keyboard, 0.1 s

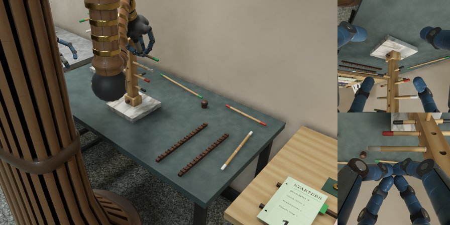R -111 559 1289, 22 94 26, -8 -25 96, 8, tips 0 -14 176, 14 -2 177, -2 14 177, -14 2 177. L -513 676 1396, 54 84 -6, -51 39 77, 120, tips 0 70 179, 70 0 179, 0 -70 179, -69 0 179. Camera 1657, 0 56 83, 100 -1 0

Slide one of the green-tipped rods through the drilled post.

R> z22 thumb 0 -5 1 index 6 0 2 middle 0 6 2 ring -6 0 2 L> x1
